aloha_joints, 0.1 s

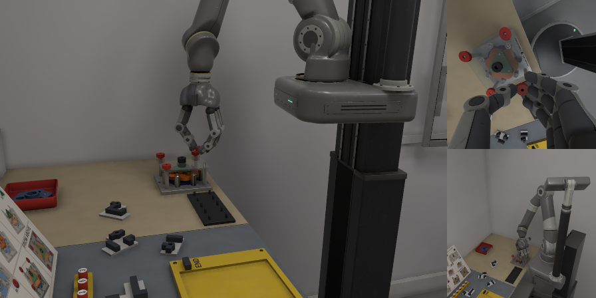R joints 50 25 34 143 -49 24 -142, 369 -94 141, 1 0 -100, -93 36 -1, 19, tips 0 -20 175, 30 15 176, 0 22 179, -30 14 176. Torso joints 873. Base. Camera 500 1081 467, -16 -95 -28, -99 16 2
[0.868, 0.439, 0.600, 2.499, -0.853, 0.411, -2.473, 0.13, 0.000, -0.020, 0.175, 0.030, 0.015, 0.176, 0.000, 0.022, 0.179, -0.030, 0.014, 0.176, 0.873, 0.000, 0.000, 0.000]

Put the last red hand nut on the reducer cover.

[0.882, 0.474, 0.589, 2.517, -0.970, 0.393, -2.640, 0.03, 0.000, -0.015, 0.173, 0.030, 0.014, 0.176, 0.000, 0.012, 0.176, -0.030, 0.014, 0.176, 0.873, 0.000, 0.000, 0.000]
